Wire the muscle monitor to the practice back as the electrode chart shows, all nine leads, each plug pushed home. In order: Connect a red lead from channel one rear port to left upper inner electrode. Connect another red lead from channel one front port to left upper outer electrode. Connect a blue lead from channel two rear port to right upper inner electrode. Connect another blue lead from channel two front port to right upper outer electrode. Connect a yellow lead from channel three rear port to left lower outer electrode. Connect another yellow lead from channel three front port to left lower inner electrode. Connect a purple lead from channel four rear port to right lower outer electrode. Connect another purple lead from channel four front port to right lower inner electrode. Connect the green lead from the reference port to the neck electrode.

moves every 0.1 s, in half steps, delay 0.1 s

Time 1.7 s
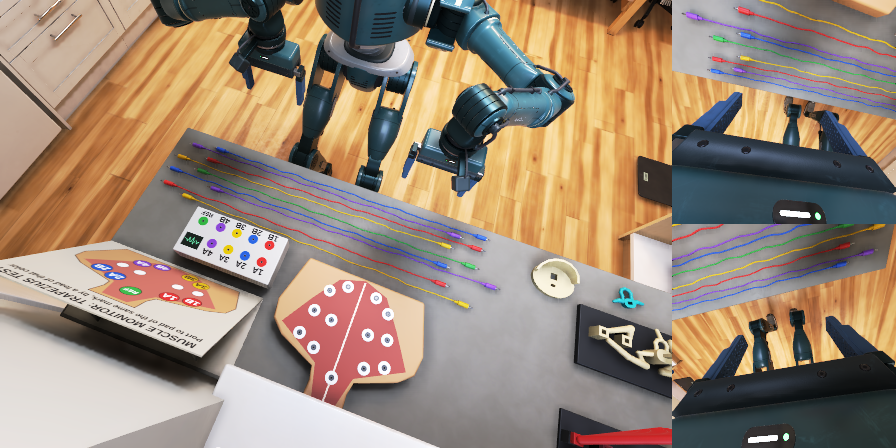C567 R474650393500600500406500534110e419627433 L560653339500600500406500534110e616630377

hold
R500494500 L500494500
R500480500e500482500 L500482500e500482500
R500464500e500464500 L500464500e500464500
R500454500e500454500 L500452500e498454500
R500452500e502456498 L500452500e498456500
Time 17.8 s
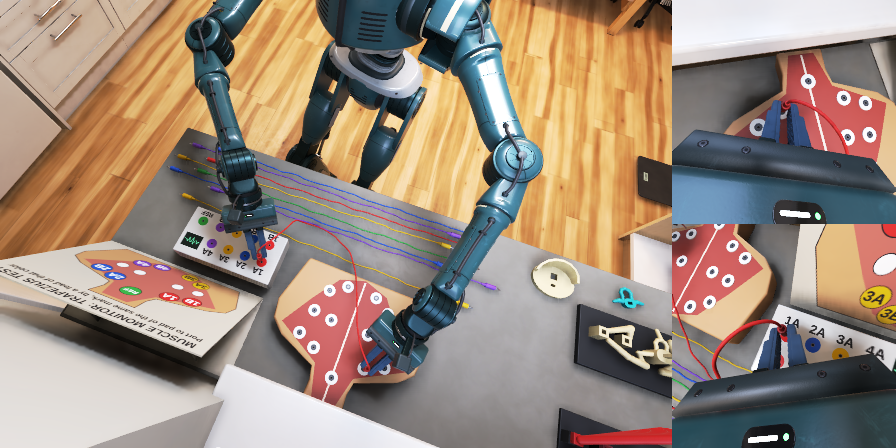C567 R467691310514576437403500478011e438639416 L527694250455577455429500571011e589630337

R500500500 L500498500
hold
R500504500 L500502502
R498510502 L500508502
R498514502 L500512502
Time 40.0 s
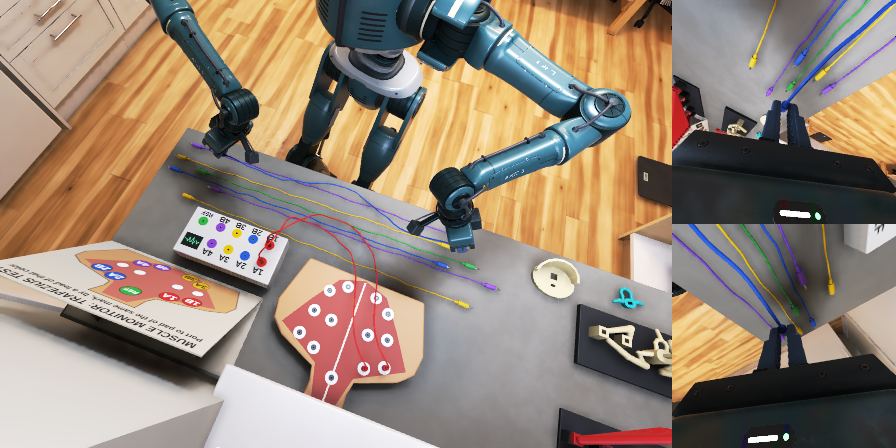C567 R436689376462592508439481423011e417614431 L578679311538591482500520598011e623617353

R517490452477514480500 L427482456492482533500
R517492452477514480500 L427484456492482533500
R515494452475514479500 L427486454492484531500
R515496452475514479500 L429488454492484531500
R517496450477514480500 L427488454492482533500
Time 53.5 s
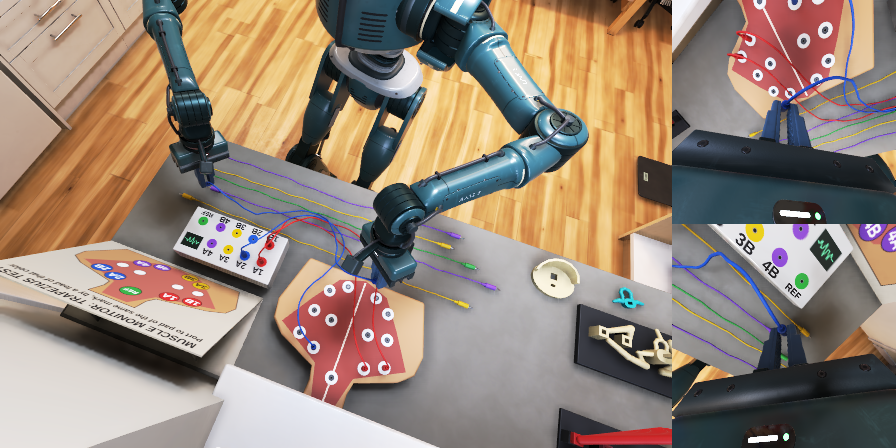C567 R435686352493597476416482449010e414623435 L525665287495596471452523585011e595613337

R539500466477514480500 L429498467490482531500
R541500465477514480500 L427502466490482531500
R539500462477514480500 L425508464490480531500e465508492
R542502461475514479500 L424516462490480531500
R542504459475514481500 L423526464490482531500
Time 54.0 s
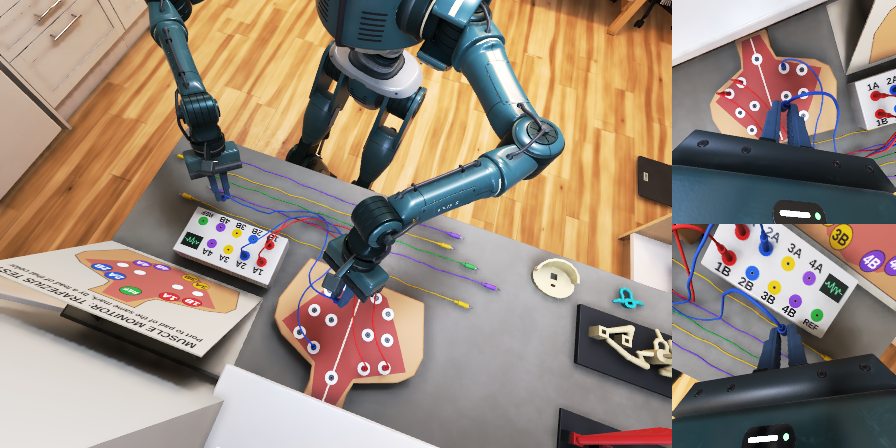C567 R445686342506590457408489463011e415629436 L506667278477589461434515574011e585616335

R544508457477514482500 L431544467491484529500
R545508455479514482500e515524486 L443558469491484527500
R538510458482512485500 L460566476491486525500
R533510463484510487500 L475566483492488521500
R528508467488506490500 L486562489496492513500e487526502
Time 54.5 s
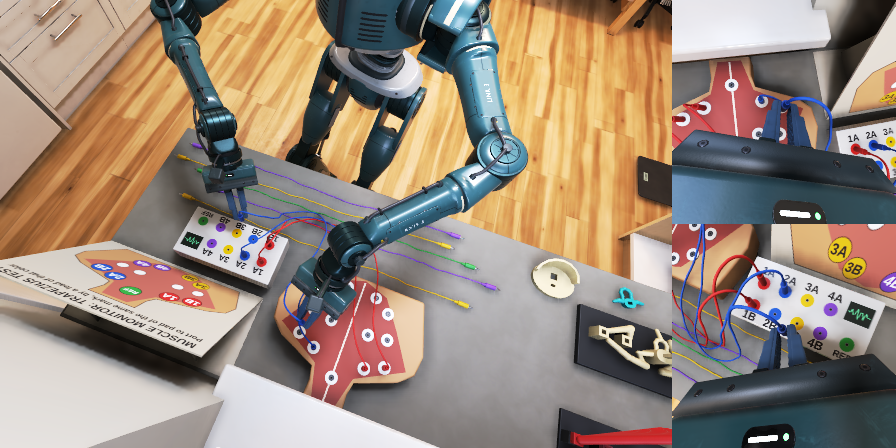C567 R457689330513579440403499477011e419636432 L492684270462578450421501562011e577627334

R522512469491504492500 L491556492499496508500e489522504
R515512472 L495544493499498504500
R512514478 L499538496
R506508487 L498522498
hold
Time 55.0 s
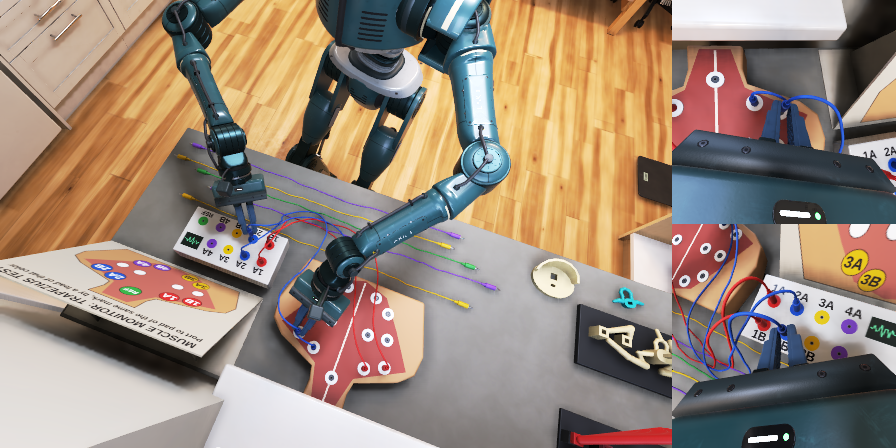C567 R460692324514577437402500478011e424639428 L491693269461577449421500561011e574632335

R500500500 L500500500
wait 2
R500506500 L502504500
R498510500 L504508503
R498512500 L502512500
R500514500 L500512500
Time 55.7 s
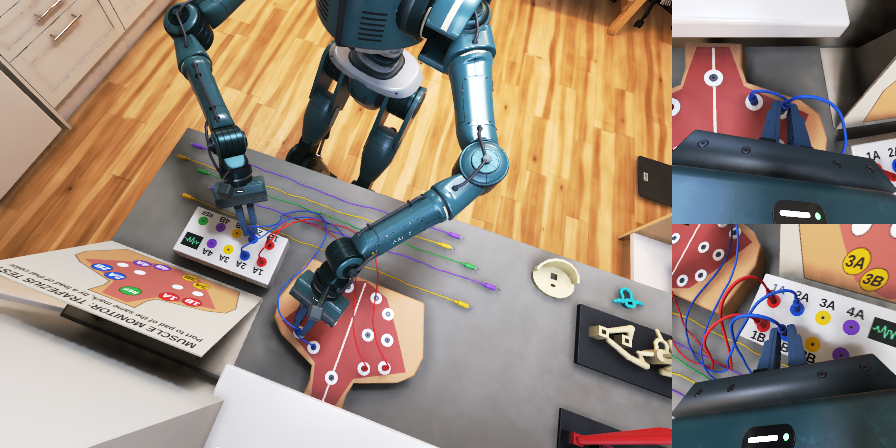C567 R460693324514577437402500478011e424640428 L491695269461577449421500561011e574632335

R502516500 L500514500
R500514500 L500514502
R500510502 L500510500
hold
hold
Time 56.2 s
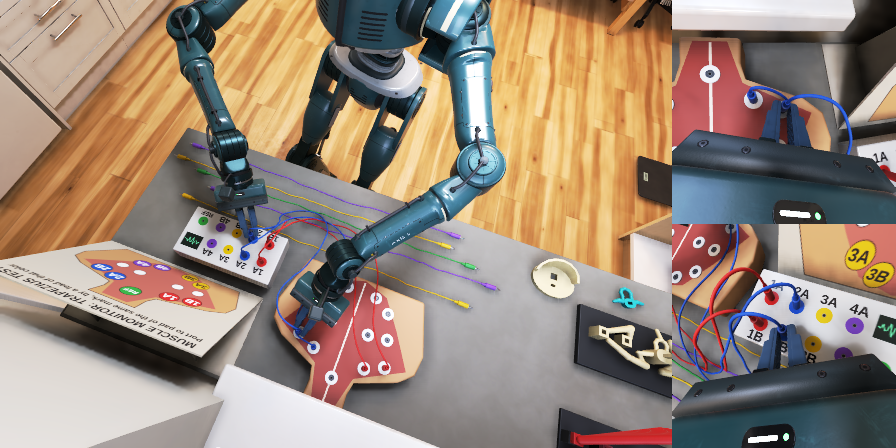C567 R460696324514576437403500478011e425642428 L491697269461577449421500561011e574634336

R500504500
R500506500 L500506500
R500512500 L500514500
R500518500 L500520500
R500522500 L500524500
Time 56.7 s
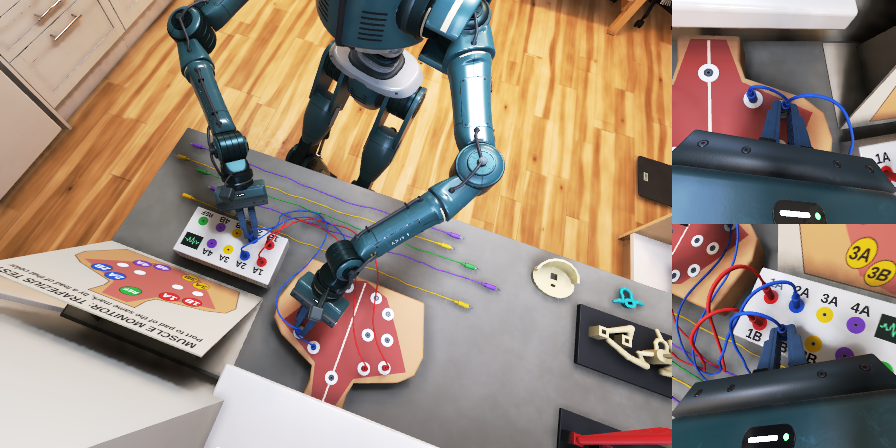C567 R460697324514576436403500478011e425642428 L491698269461576449421500561011e573634336

R500526500 L500528500
R500526500 L500526500
R500522500 L500522500
hold
R500520500 L500520500
R500514500 L500514500
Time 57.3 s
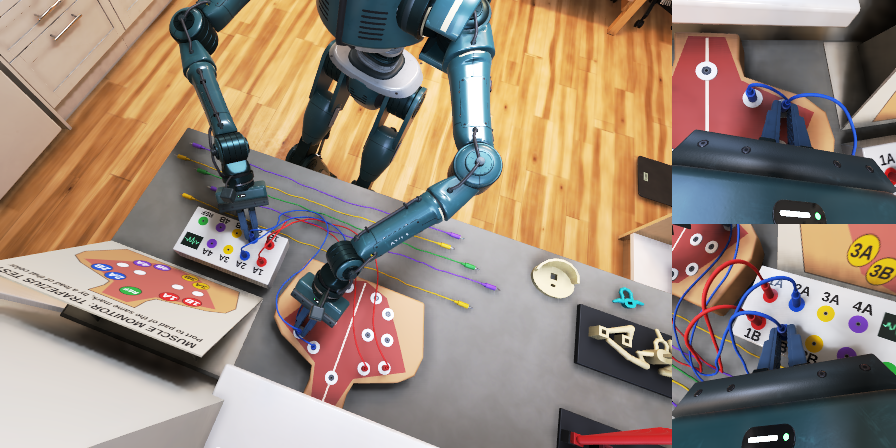C567 R460698324514575436403500478011e426643428 L491699269460576448421500561011e573635336

R500508500 L500508500
R500502500 L500502500
R500498500 L500498500
hold
hold
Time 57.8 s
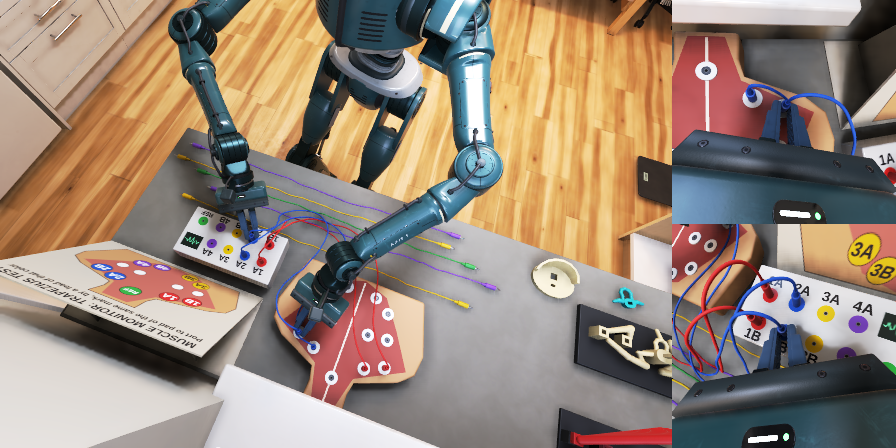C567 R460698324514576437403500478011e426643428 L491699269461577449421500561011e573635336

hold
hold
R500496502
hold
hold
R500500500
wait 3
R500500500500500500515 L500498500500500500514
R500500500500500500508 L500498500500500500508
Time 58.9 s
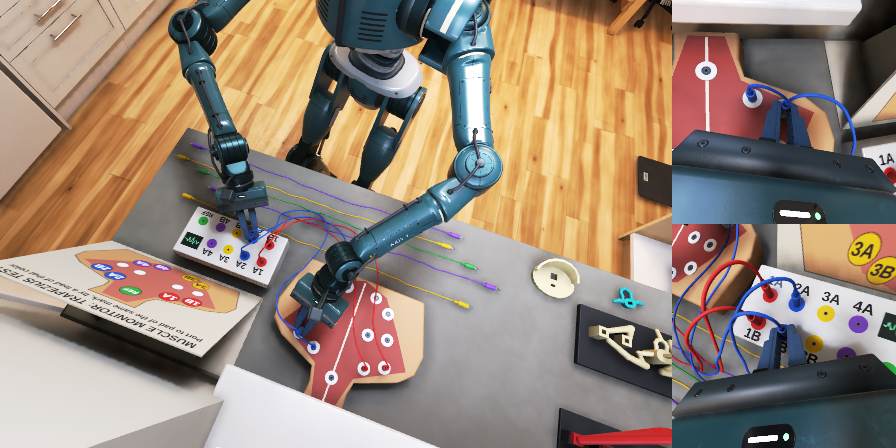C567 R460698324514577437403500478016e426643428 L491699269461577449421500561015e573635336

hold
hold
R497494508 L505492507
R491476527502500502500 L515468519
R482464543505498505500 L525444529501502496500
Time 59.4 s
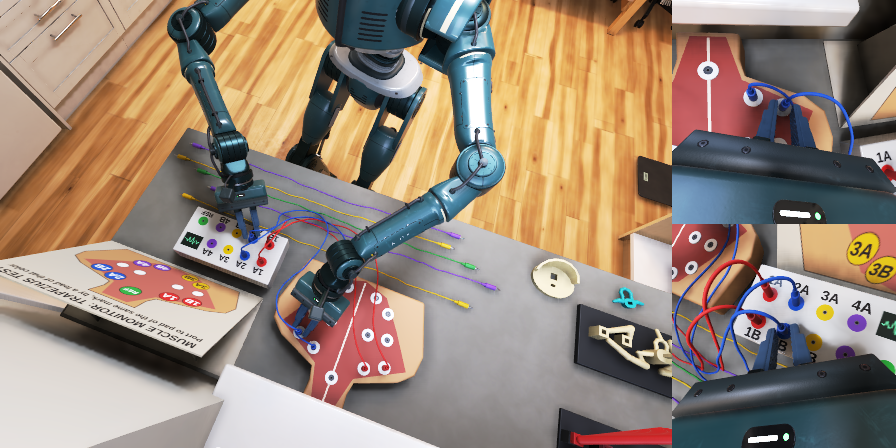C567 R459694328514577438403499478019e423642430 L493694272461577449421500561019e576633336

R473466550512492510500 L534432537503508486500
R466474551518488515500 L539434542506514477500
R464480552521486518500 L545440543509516473500
R464484552523484520500 L553448546509518471500
R465488548525484521500 L558460547510520469500e532464504
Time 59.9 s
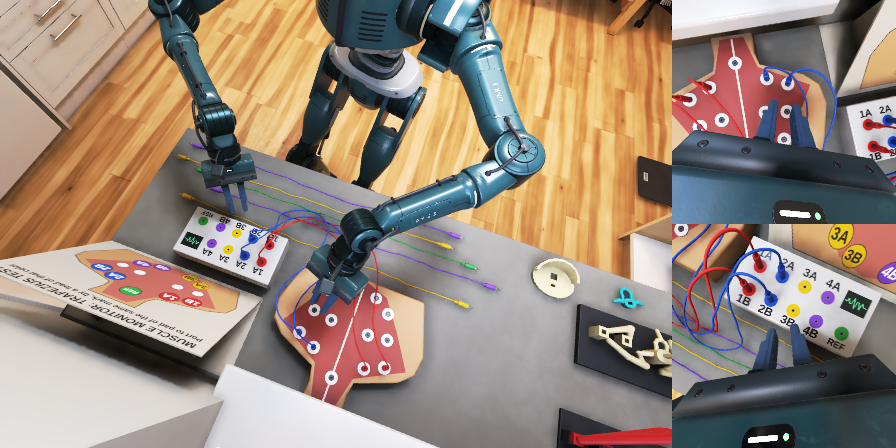C567 R449688342507588454407489465019e416633436 L506678284473587459431513572019e588623336

R465490544525486521500 L563474546512520468500e530468505
R466492543523486520500 L563484542512518468500e526474505
R466494541523484520496e494468501 L564492540510518467497
R466496539525484519500 L564496540510518469500
R466496539525486521500 L562500538510518469500
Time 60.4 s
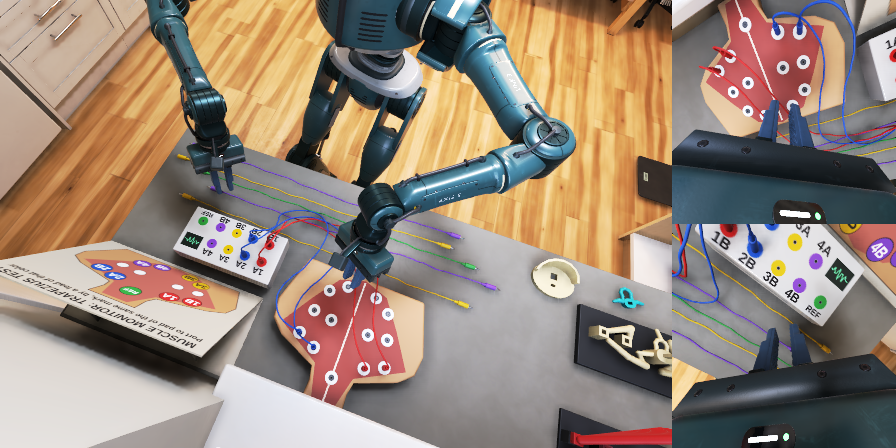C567 R440686353494597475416481449015e414624436 L523674295493595470450523583016e596617338

R470498539523486520500 L561504535510520467500
R471498537523486520500 L559506535510520467500
R469500537523486520500 L557506535510518469500
R469500535523486520500 L557508533510518469500
R469502535523486520500 L557510533510518469500
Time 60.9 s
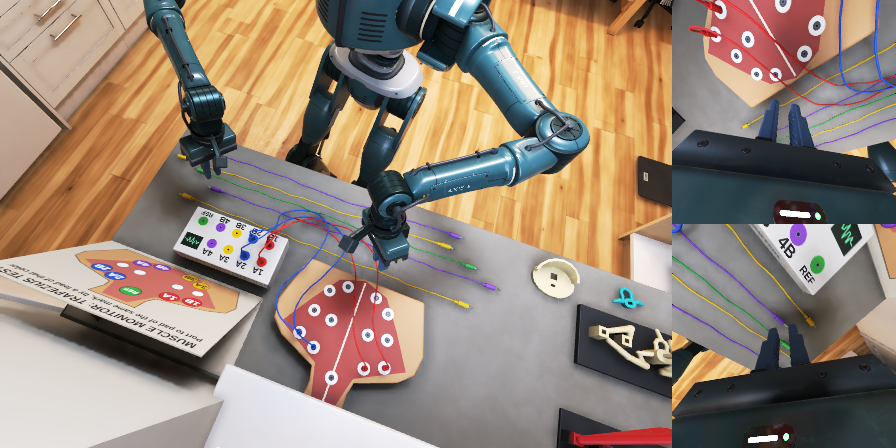C567 R431686364477597493428479434015e414620435 L539676304517596477474527593016e600616339

R469504535523486520500 L557512533510518469500
R469506535523486520500 L555514530510518469500e508496503
R468506533523486520500 L555516530510518469500e506498503
R468506533523486520500 L555516532510518469500e506502503
R469510535523486518500 L557520535510518469500e509506504
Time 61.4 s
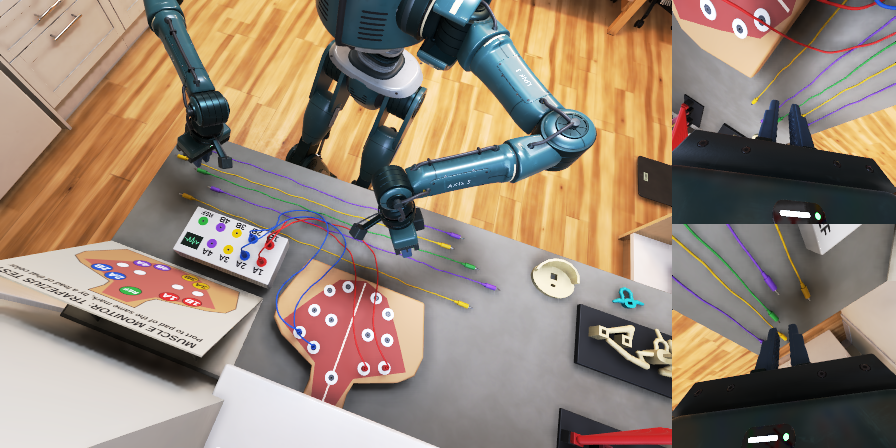C567 R423688373459591509442482421015e415618434 L554680313540589480498522597016e603616340

R469512535523484520500 L557522533510518469500e509508506
R469516535523484520500 L559526533510518469500e510510502
R469518535523486520500 L559530533510518469500e509510504
R469522535523486520500 L557536533507518471500e508510503
R469528535523486520500 L557542533507516471500
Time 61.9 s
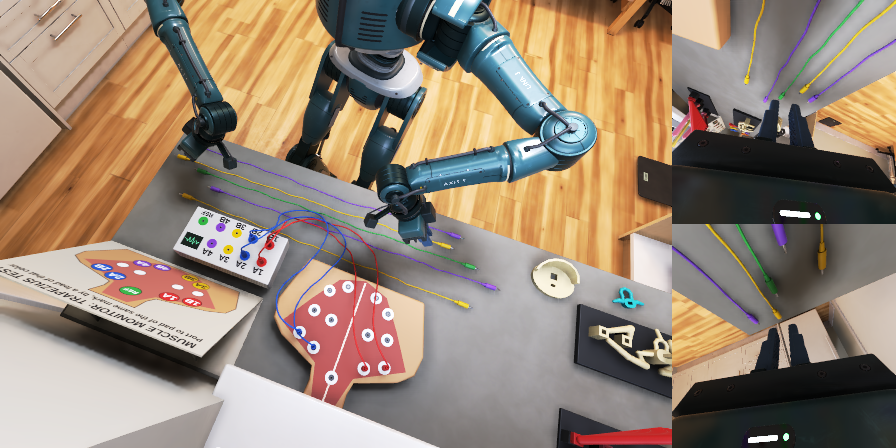C567 R415692382442579520455489411015e416618433 L568687322559578479518513597016e606618342

R472534533521486518500 L553546532509516471500
R475536528519488516500 L546548527509516475500
R482536521516490515500 L537548521506512481500
R487534514512492512500 L526548515504508487500
R492532509509496508500e513516486 L517544509504506491500
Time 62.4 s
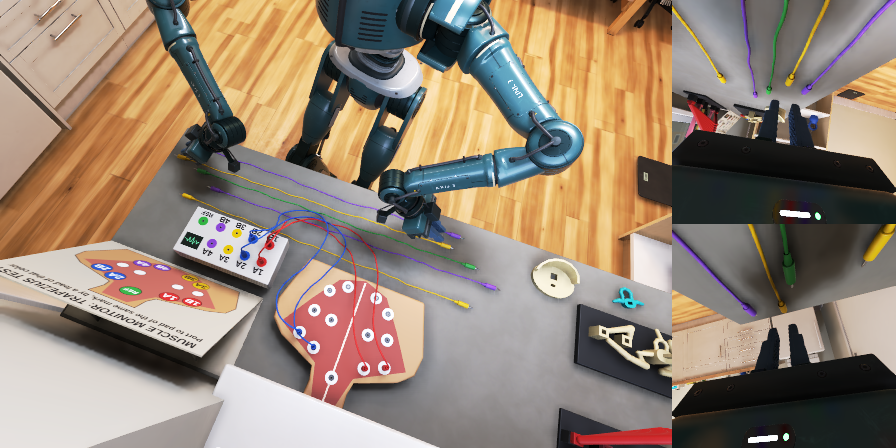C567 R408702389428565525467499406015e418624430 L580702328572565475532501595016e604624341

R495532505504498503500 L509538506
R497526504 L504530503
R500514502 L502516502
L500506502
R500502500
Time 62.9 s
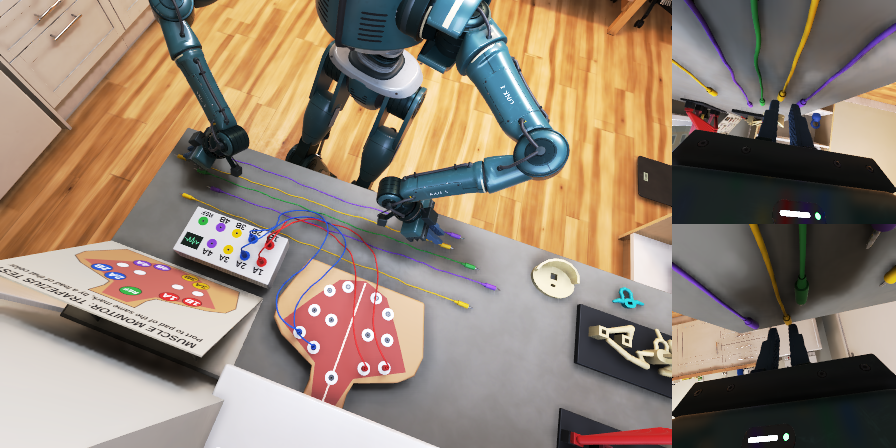C567 R408707389428564525467500406015e420627429 L581707329572564475533500594016e602627341

R500502500
hold
hold
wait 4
R480506500 L518506489
R461512503 L532512479
